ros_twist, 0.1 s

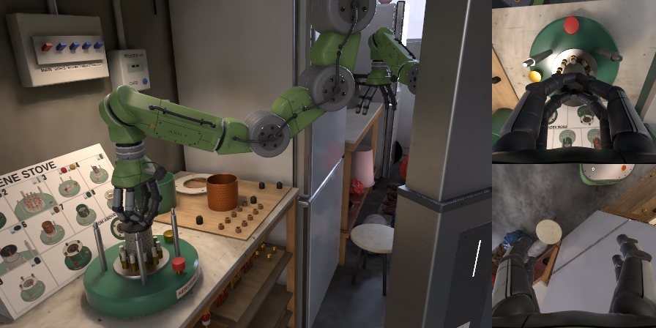R 466 -294 271, 0 0 -100, 0 100 0, 126, tips 18 -74 147, 18 74 147, -18 74 147, -18 -74 147. L 171 662 170, 0 0 -100, -57 82 0, 0, tips 18 7 144, 18 -4 143, -18 -11 146, -18 12 146. Base. Camera -591 726 542, 87 -37 -33, -41 -91 -4

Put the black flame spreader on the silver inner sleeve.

right_twist: {linear: {x: 0.000, y: 0.000, z: 0.000}, angular: {x: 0.00, y: 0.00, z: 0.00}}
right_gripper: {position: 0.126}
right_thumb: {thumb_x: 0.000, thumb_y: 0.000, thumb_z: 0.000}
right_index: {index_x: 0.000, index_y: 0.000, index_z: 0.000}
right_middle: {middle_x: 0.000, middle_y: 0.000, middle_z: 0.000}
right_ring: {ring_x: 0.000, ring_y: 0.000, ring_z: 0.000}
left_twist: {linear: {x: 0.001, y: 0.001, z: -0.012}, angular: {x: 0.00, y: 0.00, z: 0.00}}
left_gripper: {position: 0.000}
left_thumb: {thumb_x: 0.000, thumb_y: 0.000, thumb_z: 0.000}
left_index: {index_x: 0.000, index_y: 0.000, index_z: 0.000}
left_middle: {middle_x: 0.000, middle_y: 0.000, middle_z: 0.000}
left_ring: {ring_x: 0.000, ring_y: 0.000, ring_z: 0.000}
cmd_vel: {linear: {x: 0.000, y: 0.000}, angular: {z: 0.00}}
